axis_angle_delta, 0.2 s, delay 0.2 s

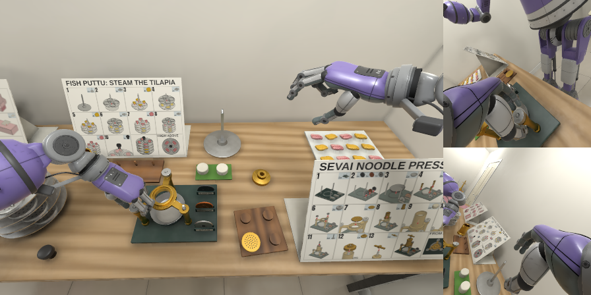R 449 -183 362, 32 39 -86, 56 66 50, 60, tips 15 10 124, 24 85 125, 7 85 125, -10 40 66. L 333 230 121, 0 1 -100, 22 98 1, 38, tips 15 -20 124, 24 -73 125, 7 -73 125, -10 -40 63. Base. Head 0 48. Camera 98 0 621, 67 0 -74, 0 -100 0

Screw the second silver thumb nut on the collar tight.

right position: 0.0 0.0 0.0; rotation: -0.92 -0.16 -0.36 0.1; gripper: 5.9; index: 0.0 0.0 0.0; ring: 0.0 0.0 0.0
left position: 0.0 0.1 0.1; rotation: -0.01 -0.01 1.00 44.2; gripper: 3.8; thumb: 0.0 -0.1 0.0; index: 0.0 0.0 0.0; middle: -0.1 0.0 0.0; ring: 0.0 0.0 0.2
base: 0.0 0.0 0.0
head: 0.0 -0.1
